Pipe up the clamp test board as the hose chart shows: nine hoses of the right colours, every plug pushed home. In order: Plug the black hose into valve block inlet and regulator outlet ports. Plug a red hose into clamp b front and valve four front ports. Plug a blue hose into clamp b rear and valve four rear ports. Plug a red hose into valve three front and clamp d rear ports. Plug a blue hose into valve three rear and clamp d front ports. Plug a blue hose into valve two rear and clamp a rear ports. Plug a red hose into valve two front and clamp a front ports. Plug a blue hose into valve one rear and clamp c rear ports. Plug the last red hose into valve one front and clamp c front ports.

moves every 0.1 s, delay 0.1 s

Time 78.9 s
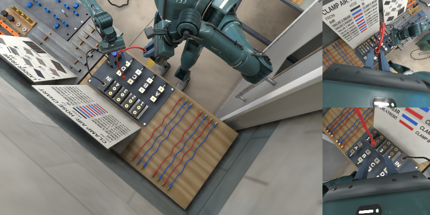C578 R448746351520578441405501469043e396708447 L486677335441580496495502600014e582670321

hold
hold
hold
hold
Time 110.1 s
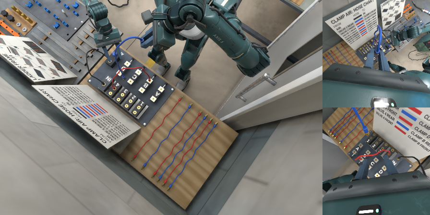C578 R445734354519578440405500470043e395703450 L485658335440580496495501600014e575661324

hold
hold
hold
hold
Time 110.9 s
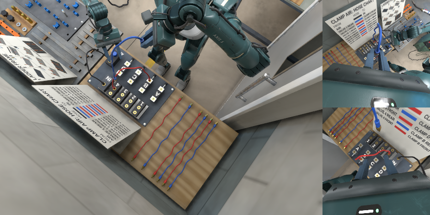C578 R445734354519578440405500470043e395703450 L485658335440580496495501600014e575661324

hold
hold
hold
hold
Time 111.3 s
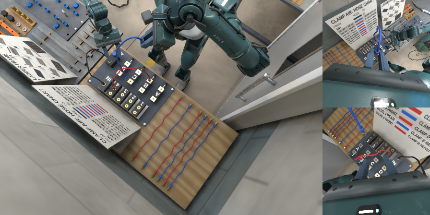C578 R445734354519578440405500470043e395703450 L485658335440580496495501600014e575661324

hold
hold
hold
hold
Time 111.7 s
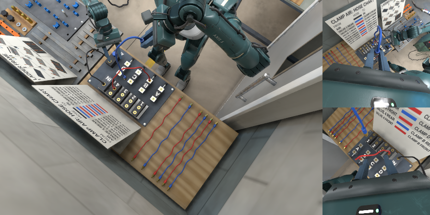C578 R445734354519578440405500470043e395703450 L485658335440580496495501600014e575661324

hold
hold
hold
hold
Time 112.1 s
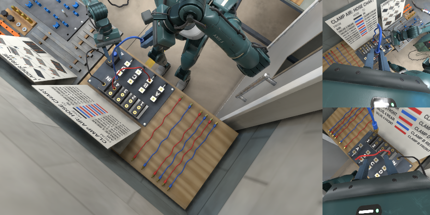C578 R445734354519578440405500470043e395703450 L485658335440580496495501600014e575661324

hold
hold
hold
hold
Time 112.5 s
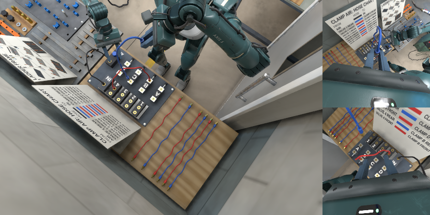C578 R445734354519578440405500470043e395703450 L485658335440580496495501600014e575661324

hold
hold
hold
hold
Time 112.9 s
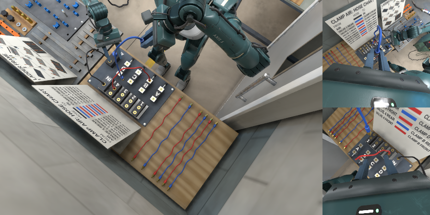C578 R445734354519578440405500470043e395703450 L485658335440580496495501600014e575661324

hold
hold
hold
hold
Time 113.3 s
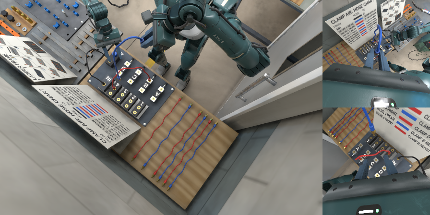C578 R445734354519578440405500470043e395703450 L485658335440580496495501600014e575661324

hold
hold
hold
hold
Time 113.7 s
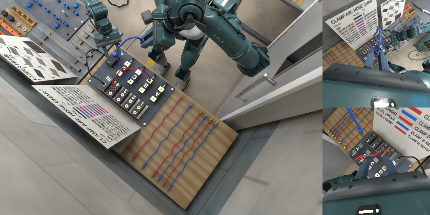C578 R445734354519578440405500470043e395703450 L485658335440580496495501600014e575661324

hold
hold
hold
hold
